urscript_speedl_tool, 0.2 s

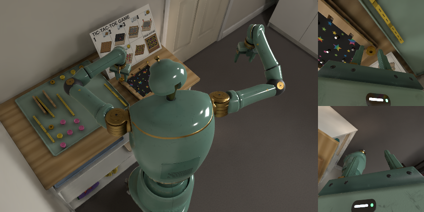R 538 1183 1056, 0 100 0, 100 0 6, 75. L -148 1325 1004, 1 100 0, -97 1 26, 40. Base. Camera 1386, 5 85 53, 100 -5 0

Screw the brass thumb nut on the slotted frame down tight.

speedl(in_tool([0.000, 0.000, 0.000, 0.00, 0.00, 0.00]), a=5) # right
rq_move(81) # right
speedl(in_tool([-0.002, -0.001, -0.003, 0.00, -0.01, -1.15]), a=5) # left
rq_move(161) # left
set_base([0.000, 0.000, 0.00])
